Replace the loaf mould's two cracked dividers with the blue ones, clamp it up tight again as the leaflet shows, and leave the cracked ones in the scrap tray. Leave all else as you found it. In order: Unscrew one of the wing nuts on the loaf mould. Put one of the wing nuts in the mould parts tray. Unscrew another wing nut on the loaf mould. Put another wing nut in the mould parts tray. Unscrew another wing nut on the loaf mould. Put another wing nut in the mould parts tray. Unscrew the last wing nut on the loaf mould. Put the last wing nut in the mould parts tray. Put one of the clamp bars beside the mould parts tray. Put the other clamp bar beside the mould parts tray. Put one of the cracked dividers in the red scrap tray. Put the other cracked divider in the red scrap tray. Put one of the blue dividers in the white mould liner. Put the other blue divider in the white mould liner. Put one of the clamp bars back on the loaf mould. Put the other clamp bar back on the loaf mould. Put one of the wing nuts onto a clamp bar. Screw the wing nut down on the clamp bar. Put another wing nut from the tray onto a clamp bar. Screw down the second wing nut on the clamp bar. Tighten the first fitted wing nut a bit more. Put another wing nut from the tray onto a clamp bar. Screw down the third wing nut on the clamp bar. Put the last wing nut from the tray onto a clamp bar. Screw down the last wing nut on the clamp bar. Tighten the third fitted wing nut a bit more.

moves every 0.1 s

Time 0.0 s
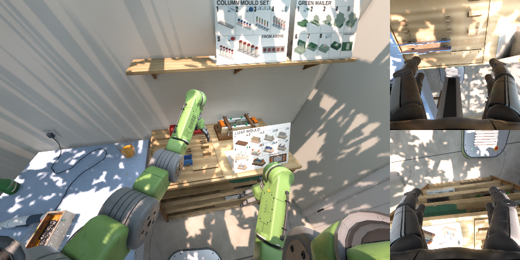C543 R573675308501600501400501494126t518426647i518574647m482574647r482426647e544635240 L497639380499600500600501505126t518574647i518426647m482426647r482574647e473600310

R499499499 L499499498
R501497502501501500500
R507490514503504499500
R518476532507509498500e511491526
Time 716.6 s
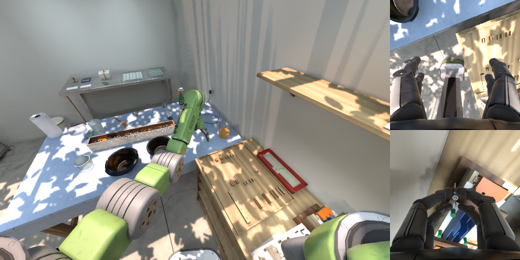C543 R694676247500600501439501421006t518488646i518510647m482513646r482488646e617606245 L496639380499600499600501505126t518574647i518426647m482426647r482574647e472602311

Rt500502499i500496498m500497499r500503499
Rt500500501i500499500m500499500r500500501
Rt500501500i500498499m500498500r500501500
R498499499500506500500t500504499i500493498m500494498r500506498
R498499499500523500500t500508496i500488495m500488495r500512495
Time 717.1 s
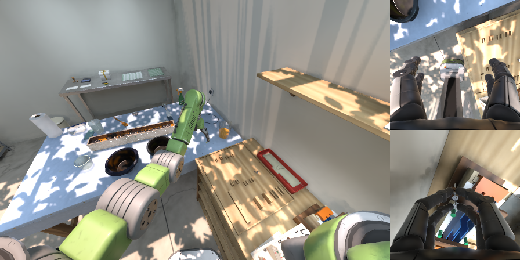C543 R694676247500600501436501423002t518490646i518508646m482510646r482490646e617606245 L496639380499600499600501505126t518574647i518426647m482426647r482574647e472602311

R499499499500539500500t500509496i500488495m500488495r500512495
R499498499500550500500t500508497i500491496m500491496r500507497
R499498499500555499500t500506498i500492497m500492497r500505498
R499498499500558499500i500493497m500493497r500504498
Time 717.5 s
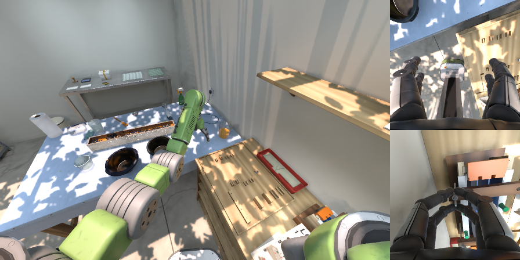C543 R694676247501600501402501478000t518491646i518506645m482508645r482494644e616608245 L496639380499600499600501505126t518574647i518426647m482426647r482574647e472602311

R498498498500558500500t500505498i500495498m500495498r500502499
R498498498500558500500t500503499i500497499m500497499r500499500
R498498499500558500500t500502499i500499500m500499500
R498498499500558500500m500499500r500499501
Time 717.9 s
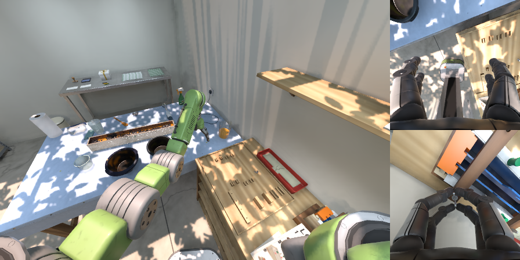C543 R694676247501600499418501558000t518490647i518506646m482509646r482493645e616610245 L496639380499600499600501505126t518574647i518426647m482426647r482574647e472602311

R498498499501558500500t500502499i500500499m500501500r500499501
R497499499501558500500t500502499i500501500r500498501
R497499499500558500500r500499500
R498499499500558500500t500503498i500498499m500498499r500501499
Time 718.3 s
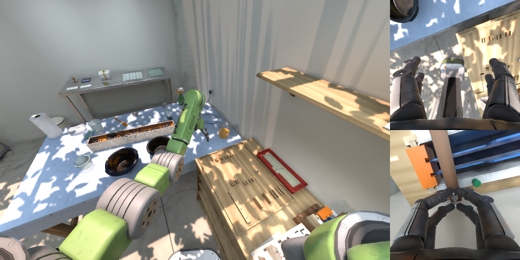C543 R694676247501600499488501599002t518490647i518507646m482510646r482491646e616611245 L496639380499600499600501505126t518574647i518426647m482426647r482574647e472602311

R498499499500556500500t500505498i500494498m500494498r500505498
R498499499500551500500t500507497i500492497m500491497r500507497
R498499499500540500500t500509496i500490495m500489495r500509496
R498498499500521500500i500491496
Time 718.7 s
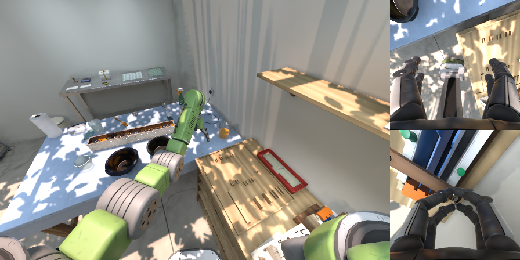C543 R694676247500600499556501583000t518491646i518505645m482509646r482494645e616611245 L496639380499600499600501505126t518574647i518426647m482426647r482574647e472602311

Rt500506498i500494498m500493497r500505498
Rt500504499i500497499m500495498r500502499
R498498499m500496498
Rt500502499i500498499m500497499r500502499
Rt500501500i500499500m500499500r500501500
Rt500499500i500501500m500501500r500499500
Rt500499500
Rt500498499i500502499m500502499r500498499
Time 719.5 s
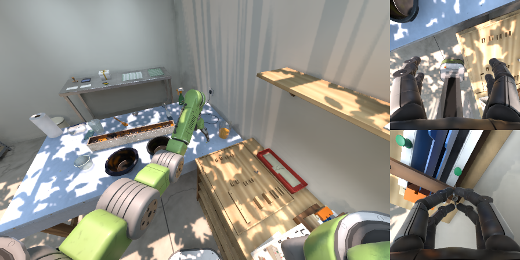C543 R694676247500600499561501579002t518489647i518507646m482511646r482492645e617611245 L496639380499600499600501505126t518574647i518426647m482426647r482574647e472602311

Rt500497500i500503500m500502500r500497500
Rt500492500i500510500m500508500r500492501
Rt500488500i500516501m500513501r500486501
Rr500487501
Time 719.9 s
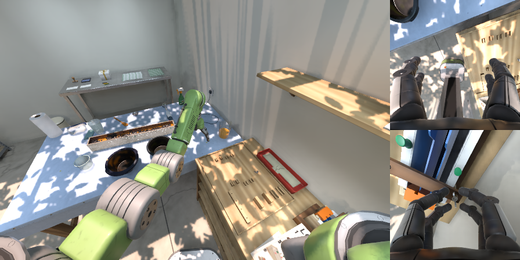C543 R694676247500600499561501579022t518480646i518518646m482519646r482483646e617611245 L496639380499600499600501505126t518574647i518426647m482426647r482574647e472602311

Rt500494500r500491501
Rr500495501
Ri500502500
R499499499500494500500t500499500
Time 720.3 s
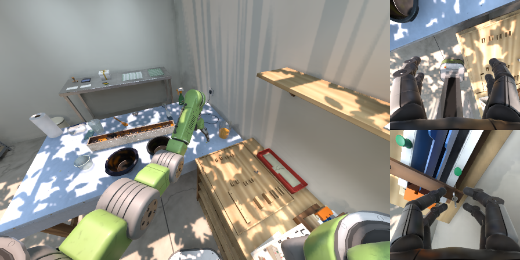C543 R694676247500600499560501580032t518476646i518524646m482524647r482476647e617611245 L496639380499600499600501505126t518574647i518426647m482426647r482574647e472602311

R499499499501478500500
R498499499501461500500
R498498498500450500500
R498498498500444499500
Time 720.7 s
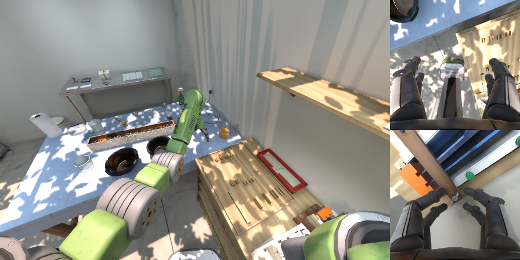C543 R694676246500600499506501600033t518475646i518524646m482524647r482476647e617610245 L496639380499600499600501505126t518574647i518426647m482426647r482574647e472602311

R498499499500442500500
R498499499500443500500
R499498499500443500500
R498499499500442500500
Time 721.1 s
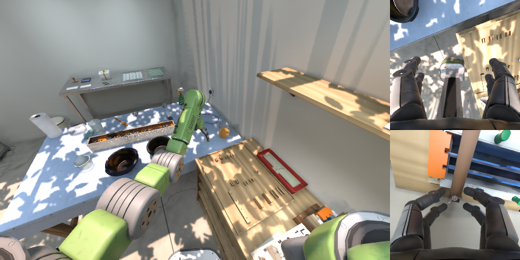C543 R694676247501600500431501572033t518475646i518524646m482524647r482476647e617610245 L496639380499600499600501505126t518574647i518426647m482426647r482574647e472602311

R498499499500442500500
R498499499500442500500
R498498498500443500500
R498499499500443500500
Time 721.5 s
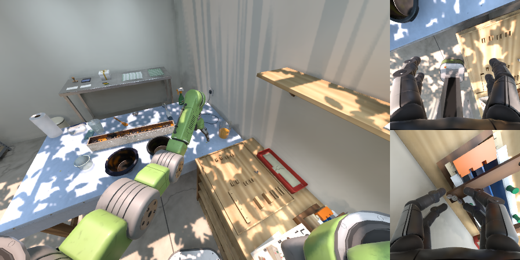C543 R694676247501600500400501497033t518475646i518524646m482524647r482476647e617608245 L496639380499600499600501505126t518574647i518426647m482426647r482574647e472602311

R498499499501442500500
R498499499501444500500
R498499498500450499500
R498498499500461499500
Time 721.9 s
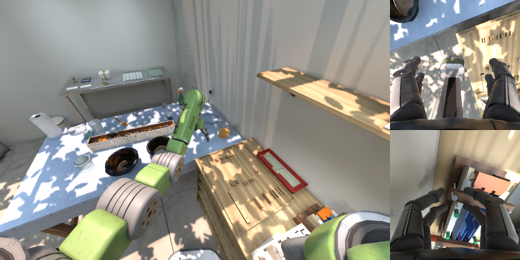C543 R694676247500600501430501429033t518475646i518524646m482524647r482476647e616607245 L496639380499600499600501505126t518574647i518426647m482426647r482574647e472602311

R498498499500479500500
hold
R499499499500499500500
R499499499
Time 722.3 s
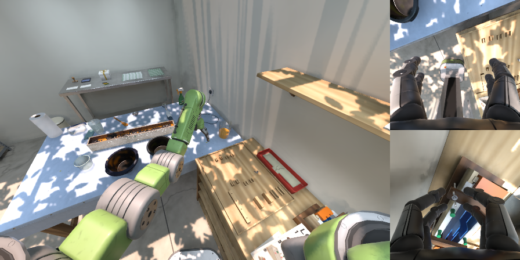C543 R694676247500600501439501421033t518475646i518524646m482524647r482476647e616606245 L496639380499600499600501505126t518574647i518426647m482426647r482574647e472602311

hold
Rt500504500i500496500m500496500r500504500
Rm500495500r500505500
Rt500504500i500496500m500495500r500505500
Rt500504500i500496500m500495500r500505500
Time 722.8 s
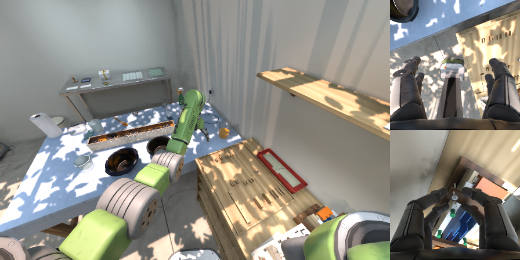C543 R694676247500600501439501421025t518480646i518521646m482520647r482480647e616606245 L496639380499600499600501505126t518574647i518426647m482426647r482574647e472602311

Rt500504500i500496500m500495500r500505500
Rt500504500i500496500m500495500r500505500
Rt500504500i500496500m500495500r500505500
Rt500504500i500496500m500495500r500505500
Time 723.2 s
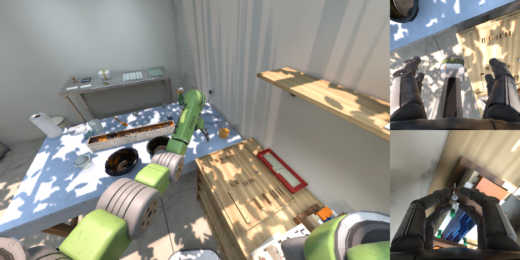C543 R694676247500600501439501421015t518485646i518516646m482514647r482486647e616606245 L496639380499600499600501505126t518574647i518426647m482426647r482574647e472602311

Rt500504500i500496500m500495500r500505500
Rt500504500i500496500
Rt500504500i500496500
Rt500502499i500496499m500495498r500505498
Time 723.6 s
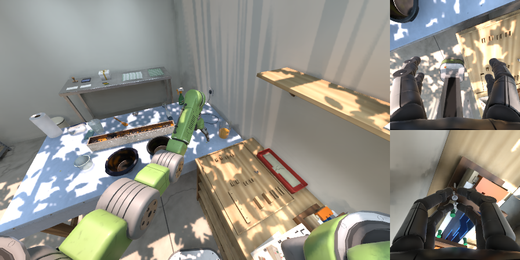C543 R694676247500600501439501421006t518489646i518512646m482510647r482490647e616606245 L496639380499600499600501505126t518574647i518426647m482426647r482574647e472602311

Rt500506498i500491497m500490496r500510496
Rt500508496i500488495m500486494r500514494
R498499499500506500500t500506498i500492497m500490496r500509497
R499498498500521500500t500505498m500490496r500508497
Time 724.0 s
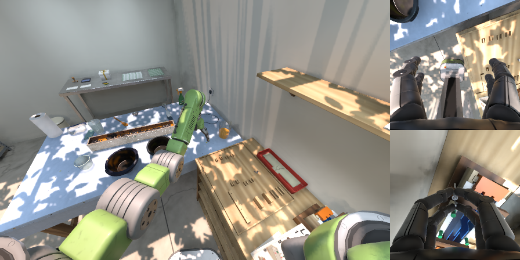C543 R694676247500600501434501425000t519491646i518506645m482508646r482495645e616607245 L496639380499600499600501505126t518574647i518426647m482426647r482574647e472602311

R499498498500536500500
R498498498500548500500
R498499498500555500500t500506497m500489495r500508496
R498499498500558500500i500496498m500491496
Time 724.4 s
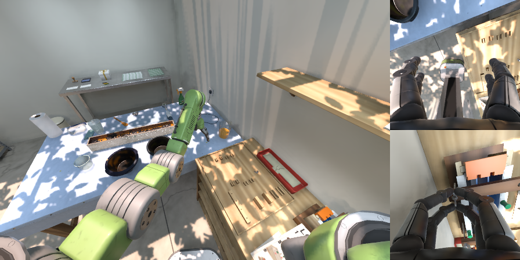C543 R694676247500600501401500486000t519491646i518506645m482508646r482494645e616608245 L496639380499600499600501505126t518574647i518426647m482426647r482574647e472602311

R498498498500558500500t500505498i500497498r500507497
R498498498500558500500t500506498i500496498
R497498498500558500500t500507497i500494497m500489495r500509496
R497498498500557500500
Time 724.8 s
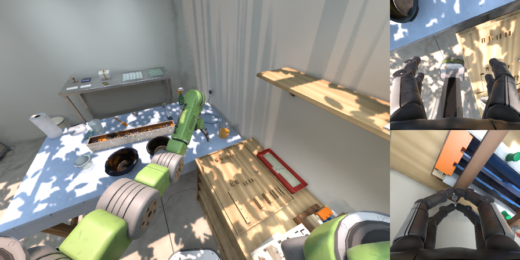C543 R694676247501600500423501564000t519491646i518506644m482508646r482494645e616609245 L496639380499600499600501505126t518574647i518426647m482426647r482574647e472602311

R497499498500558500500t500506498i500495498m500490496
R497498498500558500500t500505498i500496498m500491496r500508496
R497498498500558500500
R497499499500558500500t500504498i500497498m500492496r500506497
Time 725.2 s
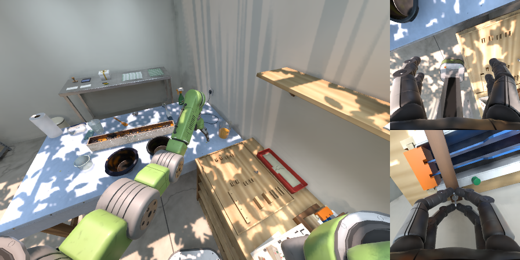C543 R694676246501600499495501600000t519491646i518507645m482508646r482495645e616611245 L496639380499600499600501505126t518574647i518426647m482426647r482574647e471602311

R496499499500555500500t500503499i500498499m500493497r500504498
R496498499500548500500
R497498499501537500500t500504498i500495498m500490496r500506497
R497498499501519500500m500490496
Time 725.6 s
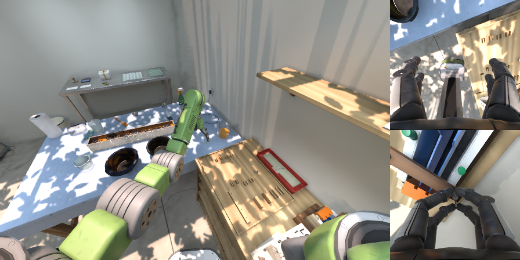C543 R694676246500600499554501584000t519491646i518507645m482509646r482495645e616611245 L496639380499600499600501505126t518574647i518426647m482426647r482574647e471602311

R497498500500506500500i500496498m500491496
Ri500495498m500490496
Rt500505498i500494498m500488495r500508497
R497498500501497500500t500503499i500496499m500493497r500505498
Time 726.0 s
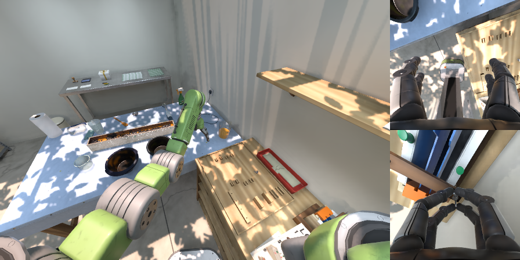C543 R694676246500600498556501583000t519491646i518507645m482508646r482495645e616611245 L496639380499600499600501505126t518574647i518426647m482426647r482574647e471602311

R497498499501491500500t500501500i500499500m500499500r500501500
R497498499500485500500t500499500i500501500m500501500r500499500
R497495500500481500500t500498500i500502500m500502500r500499500
R497491500500480500500t500497500m500503500r500498499
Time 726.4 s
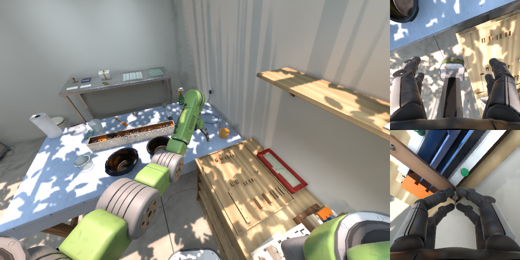C543 R694675246500600499537501593004t519490646i518510646m482510646r482491646e616611245 L496639380499600499600501505126t518574647i518426647m482426647r482574647e472602311

R498486499500480500500t500497500i500502499m500503500r500499499
R497484499500480500500t500492500i500508500m500509500r500492499
R493484498500481500500t500488501i500514501m500513500r500485501
R490487497500482500500
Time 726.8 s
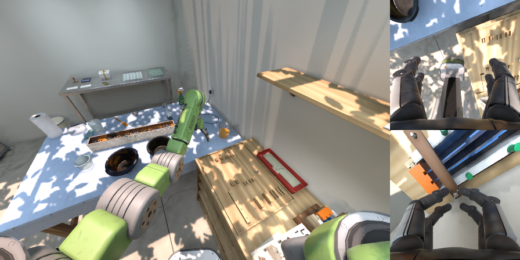C543 R692669246501600499510501600023t519480646i518519646m482519646r482482646e615611245 L496639380499600499600501505126t518574647i518426647m482426647r482574647e472602311

R490491499500486501500i500508501r500491501
R488496502500487501500t500497500
R485497505500485500500
R481497506500482500500r500499500
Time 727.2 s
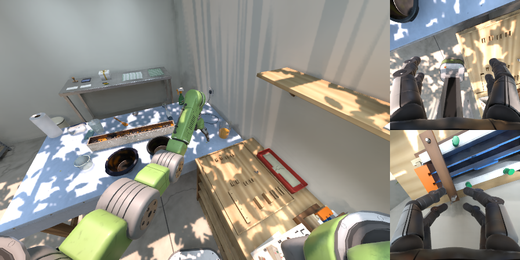C543 R687667248501600499488501599032t519476647i518524646m482524647r482476646e611615245 L496639380499600499600501505126t518574647i518426647m482426647r482574647e472602311

R481497507500480501500
R481497508500480501500
R481497508500480500500
R482497508500481500500
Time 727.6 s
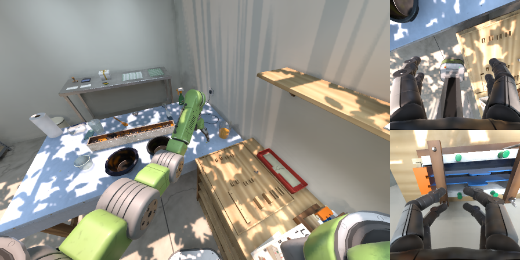C543 R680666251502600499460502591032t519475647i518524646m482524647r482476646e605620247 L496639380499600499600501505126t518574647i518426647m482426647r482574647e472602311

R483498508500480501500
R483498509500480501500
R484498510500480501500
R485498511500481501500
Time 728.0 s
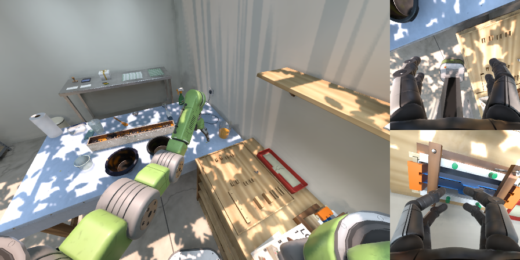C543 R674666256501600499435501576032t519475647i518524646m482524647r482476646e599622248 L496639380499600499600501505126t518574647i518426647m482426647r482574647e472602311

R485498511500481500500
R485499511500480500500
R486499511500480500500
R486498512500480501500
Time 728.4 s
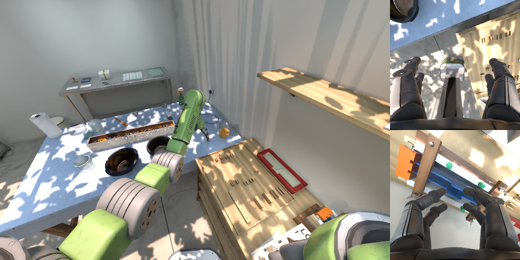C543 R668666261502600499416502554032t519475647i518524646m482524647r482476646e594623250 L496639380499600499600501505126t518574647i518426647m482426647r482574647e472601311

R487498513501480501500
R487499514501480501500
R487499514500481500500
R488499514500481500500
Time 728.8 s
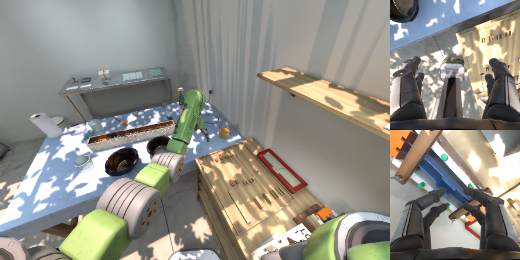C543 R664665267501600500405501532032t519475647i518524646m482524647r482476646e590623252 L496639380499600499600501505126t518574647i518426647m482426647r482574647e472602311

R488499514500480500500
R487499514500480500500
R487499514500480500500
R487499514500480500500
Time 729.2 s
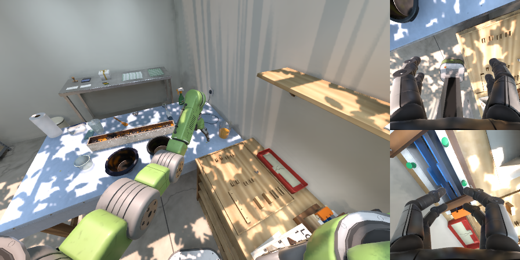C543 R659665274501600500400501499032t519475647i518524646m482524647r482476646e586623254 L496639380499600499600501505126t518574647i518426647m482426647r482574647e472602311

R487500514501480501500
R488499515501481501500
R488499515500481500500
R487499516500480500500
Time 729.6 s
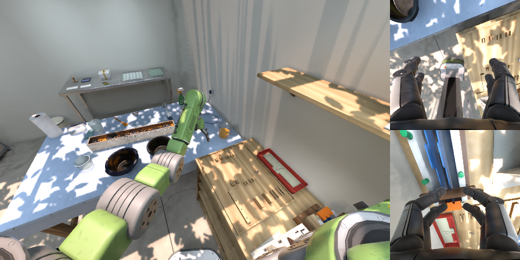C543 R654666281501600500404501471032t519475647i518524646m482524647r482476646e583623256 L496639380499600499600501505126t518574647i518426647m482426647r482574647e472601311

R487499516500480500500
R487499516500480500500
R487499515501481500500
R487499515501480500500
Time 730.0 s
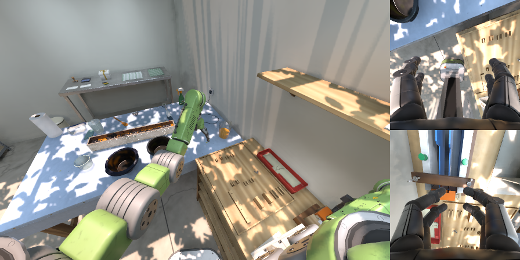C543 R649665288501600501416501445032t519475647i518524646m482524647r482476646e580622258 L496639380499600499600501505126t518574647i518426647m482426647r482574647e473602311

R487499515500480500500
R487499516500480500500
R487500517500481500500
R488500517500481500500
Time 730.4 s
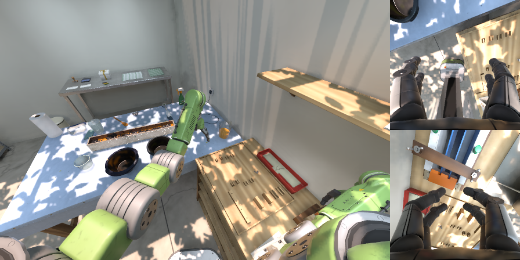C543 R644666295501600500436501423032t519475647i518524646m482524647r482476646e577622260 L496639380499600499600501505126t518574647i518426647m482426647r482574647e473602311

R488500517500480500500
R487500517501480501500
R487500517501480501500
R487500517500481500500
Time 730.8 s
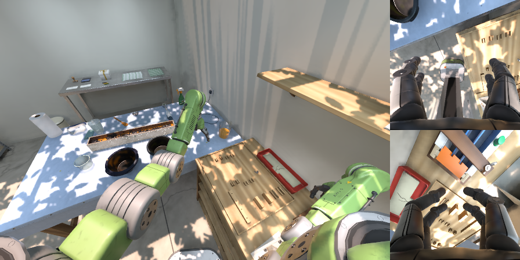C543 R639666303500600501461500408032t519475647i518524646m482524647r482476646e575621262 L496639380499600499600501505126t518574647i518426647m482426647r482574647e473602311

R487500518500481500500
R487500519501480500500
R487501519501480500500
R487502518500480500500
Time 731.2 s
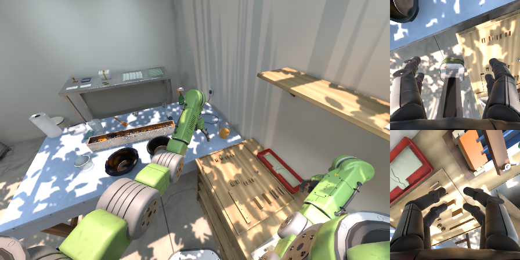C543 R633667311499600500488500401032t519475647i518524646m482524647r482476646e574620264 L496639380499600499600501505126t518574647i518426647m482426647r482574647e473602311

R487501519500480500500
R487501520501481500500
R486501520501481500500
R486502519501480500500
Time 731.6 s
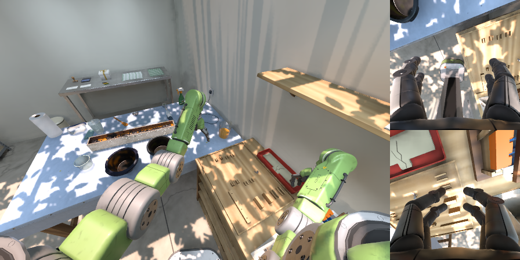C543 R628668320499600500517500401032t519475647i518524646m482524647r482476646e572619268 L496639380499600499600501505126t518574647i518426647m482426647r482574647e473602311

R486501520500480500500
R486502521500480500500
R487502522501480500500
R486504521501481500500
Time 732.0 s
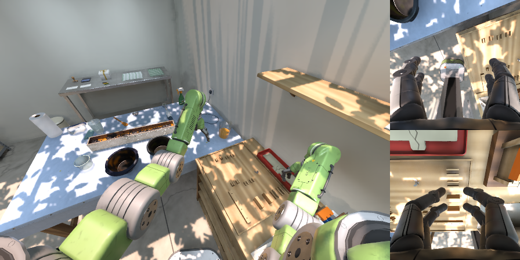C543 R623669329499600500545501411032t519475647i518524646m482524647r482476646e572618272 L496639380499600499600501505126t518574647i518426647m482426647r482574647e473602311

R485504522501481500500
R484506523501480500500
R485506523501480500500
R484508523500480500500
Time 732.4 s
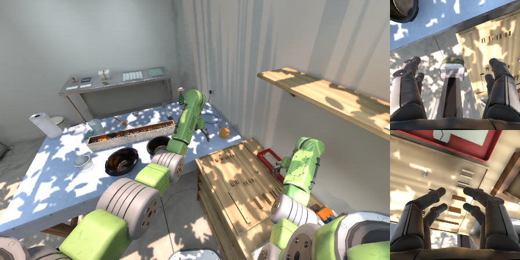C543 R617672339499600500568501427032t519475647i518524646m482524647r482476646e571618277 L496639380499600499600501505126t518574647i518426647m482426647r482574647e473602311

R484509524500480500500
R484510524501480500500
R485511524501481500500
R486512525501481500500
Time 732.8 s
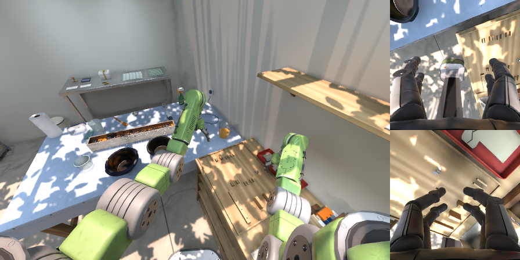C543 R611677350498600499586501450032t519475647i518524646m482524647r482476646e571617283 L497639380499600499600501505126t518574647i518426647m482426647r482574647e473602311

R488513525501480499500
R489514524501480500500
R489517524501480500500
R491521524502481500500
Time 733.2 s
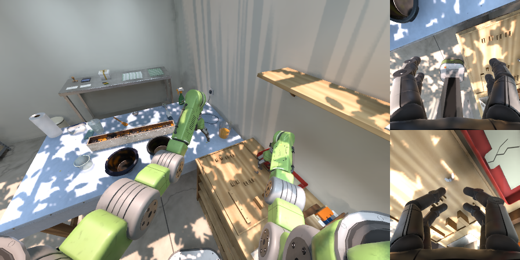C543 R606685361499600498597501477032t519475647i518524646m482524647r482476646e571616291 L497639380499600500600501505126t518574647i518426647m482426647r482574647e473602311

R493530525502481500500
R494534524501482500500
R497531518501486499500
R498522511502490499500
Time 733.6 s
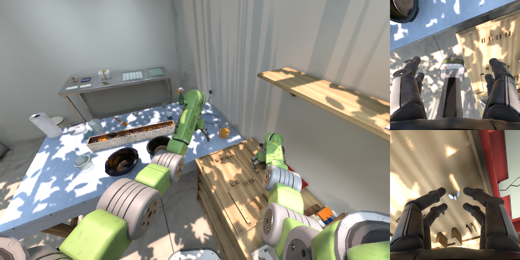C543 R604698370499600498600501500033t519475647i518524646m482524647r482476646e573614302 L497639380499600500600501505126t518574647i518426647m482426647r482574647e473602310

R499511504
hold
hold
hold
